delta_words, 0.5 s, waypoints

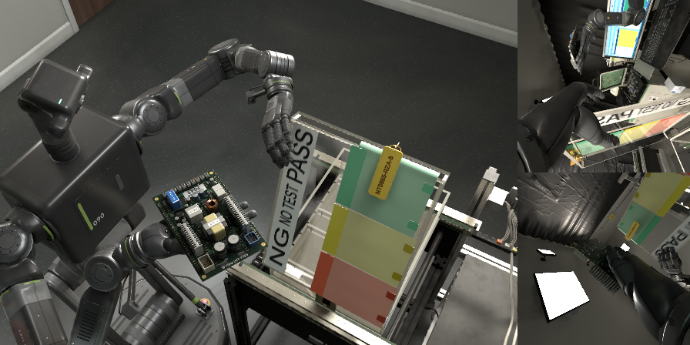R -124 718 484, 46 -88 13, 85 47 23, 29, tips 51 105 74, 27 144 96, 5 153 102, -18 145 98, -40 123 85. L 36 927 772, 50 58 -64, 53 38 76, 85, tips 15 4 124, 21 -96 126, 4 -97 125, -12 -97 121, -29 -97 106. Camera 2221, -3 79 61, 100 4 0

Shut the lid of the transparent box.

R right 1 up 1 tipaway 0 close 1t499500501i500499500m500500500r500499501l500498502 L right 19 down 12 away 28 tipnear 4 ccw 4 tipleft 2 close 3t501497501i500500500m500500500r500500500l500500500
